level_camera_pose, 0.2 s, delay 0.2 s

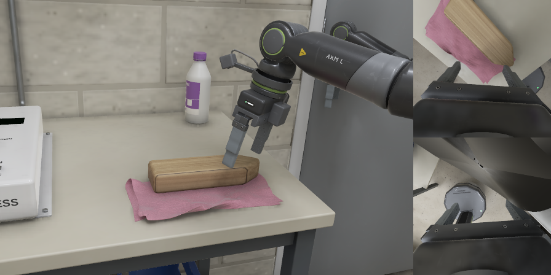R 418 352 1281, 0 100 0, 45 0 90, 110. L 87 303 703, -23 97 4, 55 10 83, 99. Camera 1207, 2 37 93, 100 -6 0
R605588570500600500545500590110 L522576426477597504555510583099

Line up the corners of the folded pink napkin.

L516575429470595500529509595099
